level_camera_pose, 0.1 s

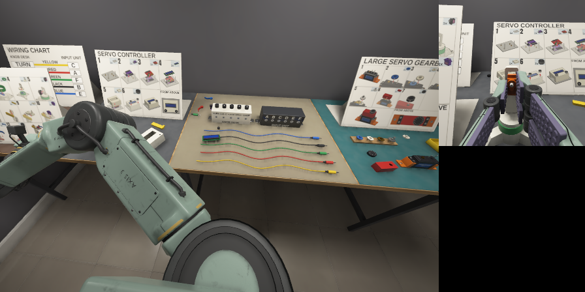R -550 346 430, 10 0 100, 100 0 -10, 11. Base. Camera 480, 0 75 67, 100 0 0
R363587358510500600600500490011 B500500500

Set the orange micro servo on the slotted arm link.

R363587359510500600600500490000
